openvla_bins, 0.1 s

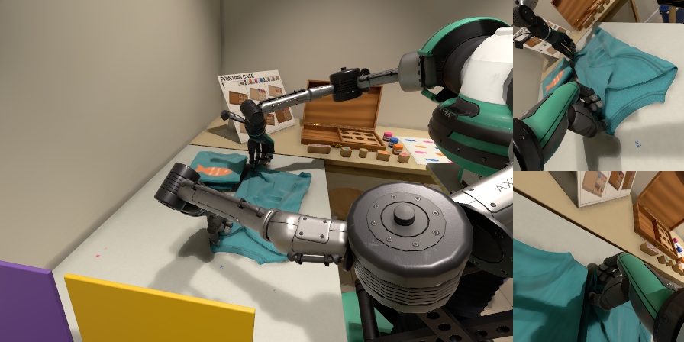R -4 -29 952, -9 93 37, 40 -30 87, 36, tips 15 22 125, 21 74 125, 4 71 125, -13 72 121, -27 74 109. L -83 148 615, -3 86 51, -36 47 -81, 26, tips 15 -26 124, 21 -67 125, 4 -68 125, -13 -68 122, -28 -70 109. Base. Camera 438, 5 -88 -47

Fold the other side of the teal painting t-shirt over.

128 129 128 134 131 125 99 128 128 128 128 128 128 128 128 128 128 128 128 128 128 128 128 128 128 128 128 128 92 128 128 128 128 128 128 128 128 128 128 128 128 128 128 128 128 128 128
